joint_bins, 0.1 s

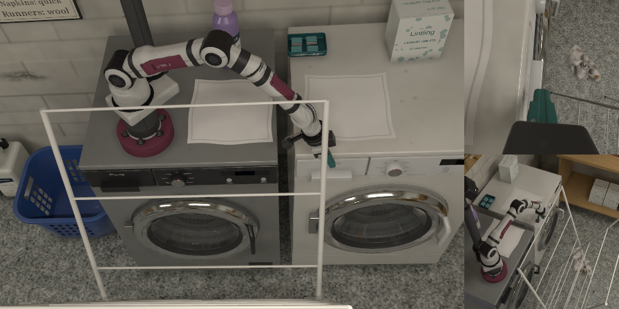R joints -31 60 78 6 26 -32, 476 307 847, 24 25 -94, 70 -71 0, 0. Camera 947 -393 2106, -46 34 -82, 69 72 -8

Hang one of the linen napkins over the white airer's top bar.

127 119 129 122 137 131 48
